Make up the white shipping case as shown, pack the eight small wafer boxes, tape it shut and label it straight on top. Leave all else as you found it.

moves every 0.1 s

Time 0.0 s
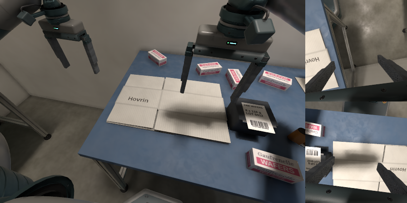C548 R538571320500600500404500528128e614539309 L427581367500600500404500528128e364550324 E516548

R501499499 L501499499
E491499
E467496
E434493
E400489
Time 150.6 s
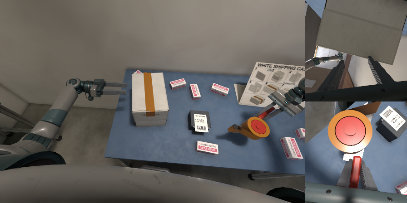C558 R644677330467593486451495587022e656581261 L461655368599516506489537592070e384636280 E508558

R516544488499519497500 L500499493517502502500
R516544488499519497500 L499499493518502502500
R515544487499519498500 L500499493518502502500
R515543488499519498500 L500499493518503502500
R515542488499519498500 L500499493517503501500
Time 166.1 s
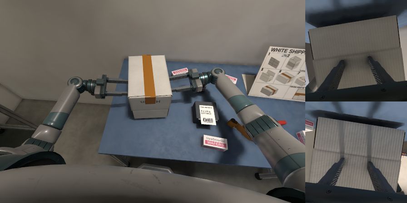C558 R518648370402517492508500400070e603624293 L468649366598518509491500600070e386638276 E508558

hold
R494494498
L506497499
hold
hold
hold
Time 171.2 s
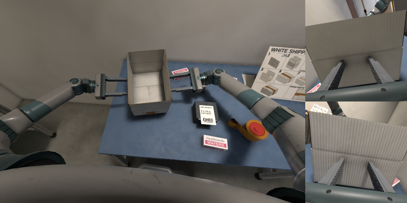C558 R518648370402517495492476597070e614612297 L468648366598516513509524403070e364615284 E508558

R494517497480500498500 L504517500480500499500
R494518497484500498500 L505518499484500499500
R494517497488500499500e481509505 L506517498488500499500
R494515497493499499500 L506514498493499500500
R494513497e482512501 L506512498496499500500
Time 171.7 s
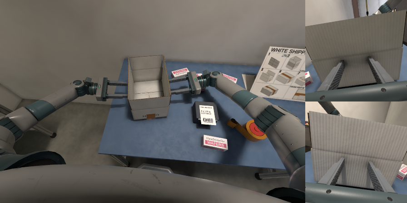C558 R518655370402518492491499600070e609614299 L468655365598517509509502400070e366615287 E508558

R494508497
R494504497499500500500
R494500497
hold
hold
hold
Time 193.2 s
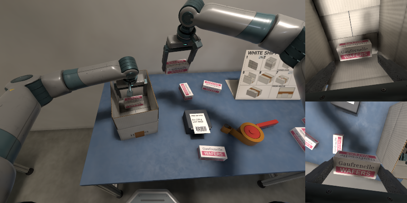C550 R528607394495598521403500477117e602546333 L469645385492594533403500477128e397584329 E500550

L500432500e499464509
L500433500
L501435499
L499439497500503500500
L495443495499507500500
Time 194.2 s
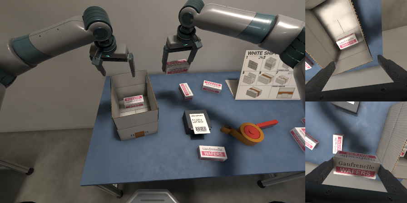C550 R528607394495598521403499477117e602546333 L459605379500595532400499503128e382560326 E500550

L459493468497524502500
L462497469497524502500
R498498498 L463499469497523502500
R485496492 L464500469498523501500
R470493485 L463500467498523501500
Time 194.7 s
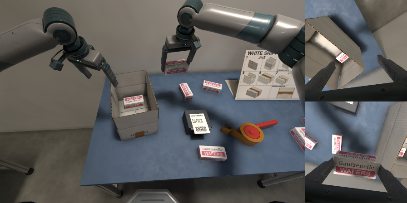C550 R525607393495598521403499478117e601546333 L441604365509596528408497540128e363560311 E500550

R458492479500500499500 L463500467498523501500
R453493476 L462500467498523502500
R453495477 L462500467497524502500
R454496478 L462500466497524502500
R454497480500500501500 L461500465497524501500
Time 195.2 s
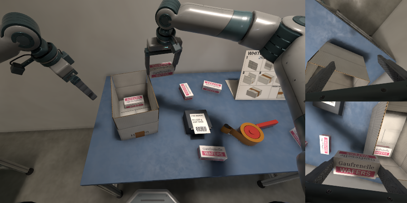C550 R506605385496598521403501478117e589544338 L425604352515597520427497569128e349559292 E500550

R453498480 L461500464498524501500
R453499479e462498508 L462501463498524501500
R453500479 L463502462498523502500e479493453
R453502479 L464502461498523502500
R453503480 L464502460498523502500
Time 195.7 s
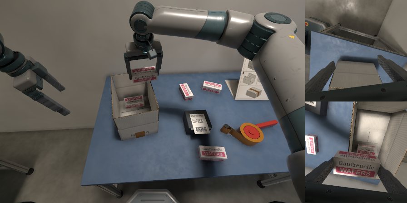C550 R487606377495598521402500478117e574544342 L409606337519597512455498589128e339558271 E500550

R454506480 L462502459498524501500
R456505482 L463501462498522501500
R469503487 L474501472498516501500
R484501493 L487500485
hold
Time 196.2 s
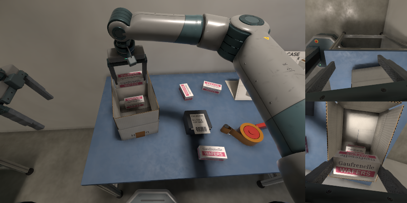C550 R473608372496598521403500478117e560545343 L398607325520598505477499597128e335554255 E500550

hold
R502499499
hold
hold
hold
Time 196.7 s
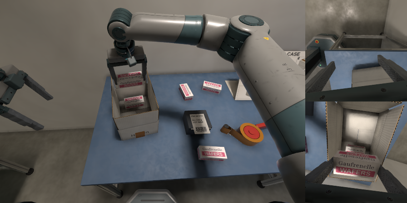C550 R473608371495598521403500478117e560545343 L398607325520598505477500597128e334554255 E500550

L501499498
hold
hold
R501518498
R501538498
R502556497
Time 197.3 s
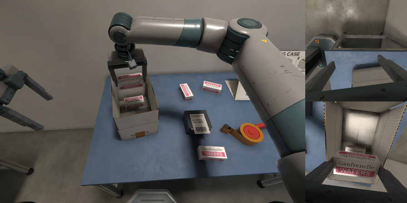C550 R473611372495598521403500478117e560549343 L398607325520598505477500597128e334554255 E500550

R503561497e499536500
R503562497
R502561497
R501561497
R501560498
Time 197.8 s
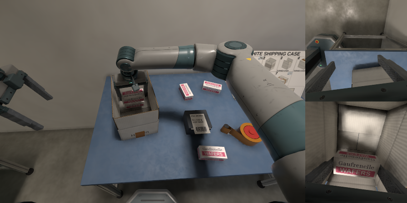C550 R473639371495598520403500478117e560564342 L398607325520598505477500597128e334554254 E500550

R501560499e494536495
R502559500
R501549499
R500536499
R499522499
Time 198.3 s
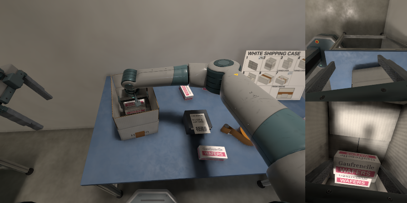C550 R473660371495598520403500478117e558577340 L398607325520598505477500597128e334554254 E500550

R500513499
R500506499
hold
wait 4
R501498500
hold
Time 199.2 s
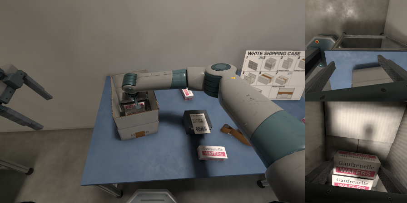C550 R473665371495598521403500478117e557580340 L398607325520598505477500597128e334554255 E500550

hold
hold
R501499499500500500515
hold
hold
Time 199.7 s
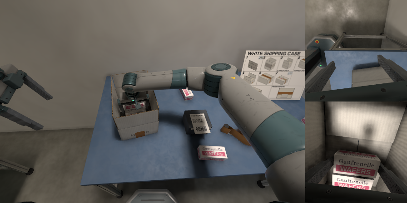C550 R473665371495598520403500478128e557580340 L398607325520598505477500597128e334554255 E500550

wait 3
R502478499e501486504
R503456499
R502438500
R502434499
R501434499e503461505
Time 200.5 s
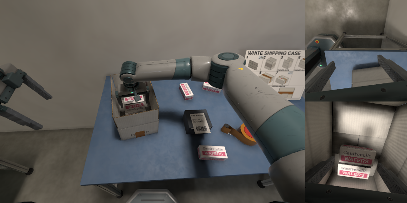C550 R473649371495598521403500478128e559569342 L398606325520598505477500597128e334554255 E500550

R502435500
R501435499
R501436498
R502437498500502500500e499462501 Le500501503
R505441500499504500500
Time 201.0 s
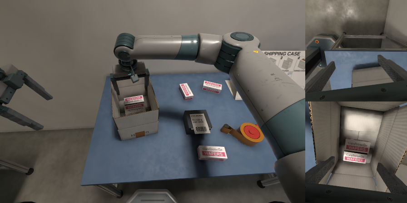C550 R473625371495598521403500478128e561554343 L398607325520598505477500597128e334554255 E500550

R517450505498510501500
R530460511496516502500
R542471517495520503500
R548480521495521503500
R550489522495521503500
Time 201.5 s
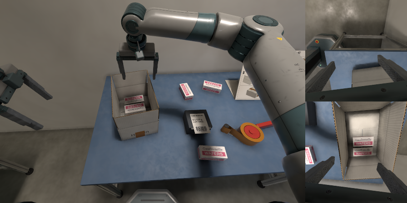C550 R485606376496599517400496499128e570545342 L398606325520598505477500597128e334554255 E500550

R550495521495521503500e532500496
R549500522495522503500
R549502523495522503500
R549504523495522503500
R549505523495522503500
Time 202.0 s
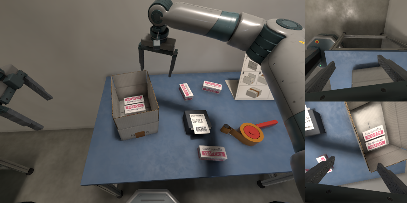C550 R505607386496599510405493530128e583547340 L398607325520598505477500597128e334554254 E500550

R549507521495522503500
R548510520495522503500
R548515519495522503500e523511493
R547519519496522503500
R545524519496522503500
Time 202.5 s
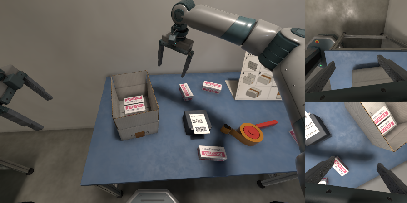C550 R524612395494600504420492559128e594552337 L398607325520598505477500597128e334554254 E500550

R544529520496522503500
R541532520495522503500
R540535519495522503500
R536536516495522503500
R533537513496522503500e505519497
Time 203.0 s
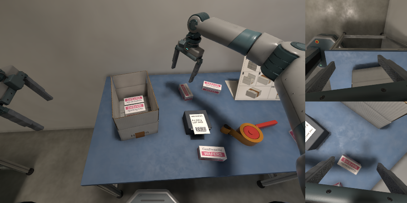C550 R541626404490599499443495582128e598560335 L397608325520598505477500597128e334554254 E500550

R529538511496522503500
R525540510496522503500
R521544509496522503500
R518546507496521503500
R513535503497515502500
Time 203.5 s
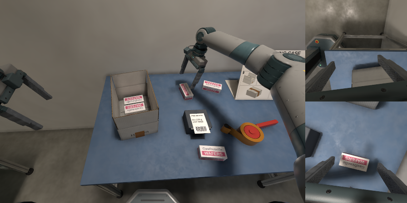C550 R551642408485599496471499596128e599568334 L397606325520598505477500597128e334554254 E500550

R507519501
hold
hold
hold
hold
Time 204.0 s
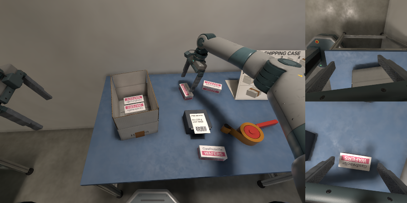C550 R552647409484599496478500598128e598571334 L397606325520598505477500597128e334554254 E500550

R502516498
R503533497
R503547497e488523499
R502547499
R501537499
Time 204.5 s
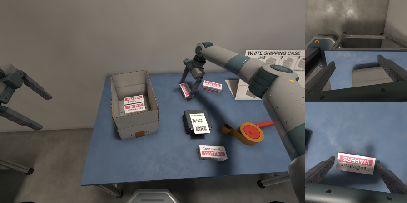C550 R553660408483599496478500598128e596577333 L397606325520598505477500597128e333554254 E500550

R501527498
R501514499
hold
hold
R501499499500500500483
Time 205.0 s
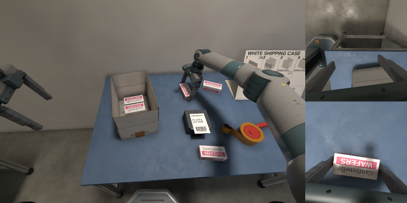C550 R553667408484599496478500598128e594581333 L397606325520598505477500597128e334554254 E500550

hold
hold
hold
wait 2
R500476498
R500454497
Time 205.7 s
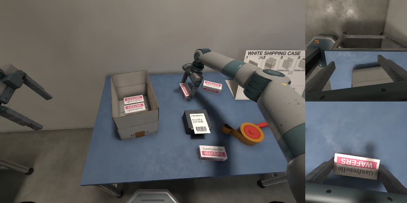C550 R553664408484599496478500598117e594581333 L397606325520598505477500597128e334554254 E500550

R498435496501494500500
R496431493500488500500e509464504
R491433491500482500500
R488436489499479500500 L501499499
R483442486499477500500
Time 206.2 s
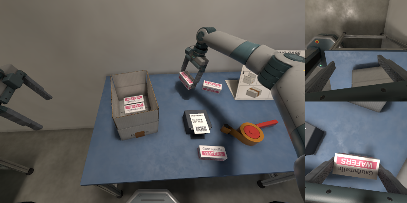C550 R550637406485599494459500591117e599567334 L397606325520598505477500597128e334554254 E500550

R480446483499477501500
R476450480500476501500
R473454477500477500500e490477506
R466457474500476500500
R460461472499477500500
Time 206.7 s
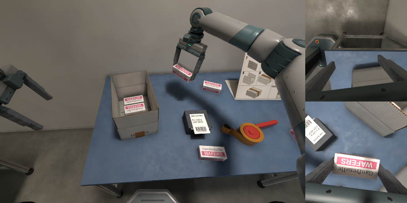C550 R538618397488599489431500572117e597558336 L397607325520598505477500597128e333554254 E500550

R456464470499477500500
R454468469499477500500e476483508 Le500501503
R453471466500477500500
R452476464500476500500
R451481463500477501500
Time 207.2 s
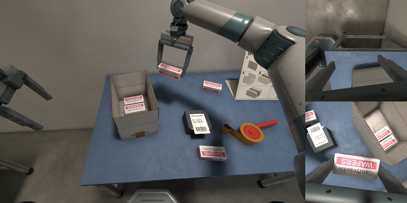C550 R518606384493599486411500545117e589551339 L398607325520598505477500597128e334554254 E500550

R451486464499477501500
R451489464499477500500
R450490464499476500500e461493507
R450492462500476500500
R449494462500476500500
